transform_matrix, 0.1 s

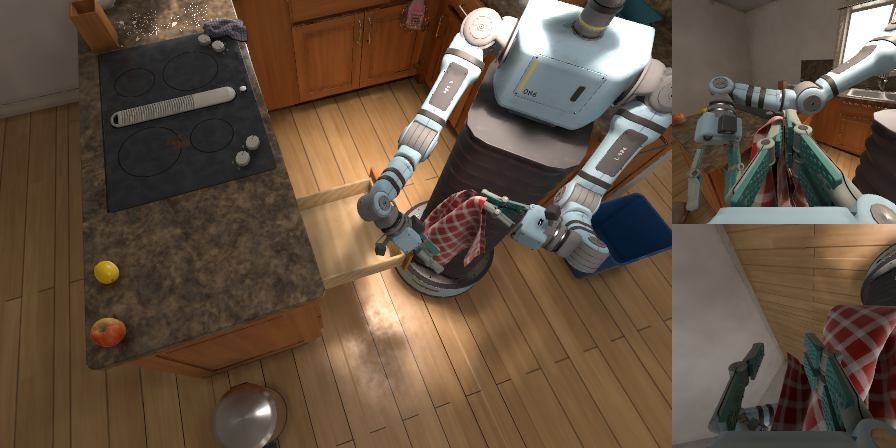R 515 -88 1089, -3 77 -64, -74 -45 -50, 50. L 393 -43 1232, -17 -98 -7, -98 17 0, 3. Camera 923 -159 1970, -39 -20 -90, -45 89 0
right matrix: 0.676 -0.736 -0.033 0.515 -0.455 -0.452 0.767 -0.088 -0.580 -0.504 -0.640 1.089; gripper: 0.050
left matrix: -0.017 -0.985 -0.172 0.393 -0.071 0.173 -0.982 -0.043 0.997 -0.005 -0.073 1.232; gripper: 0.003

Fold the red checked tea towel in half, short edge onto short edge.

right matrix: 0.771 -0.628 -0.108 0.508 -0.331 -0.539 0.774 -0.067 -0.545 -0.561 -0.624 1.086
left matrix: -0.017 -0.985 -0.173 0.393 -0.070 0.174 -0.982 -0.043 0.997 -0.005 -0.072 1.232; gripper: 0.000
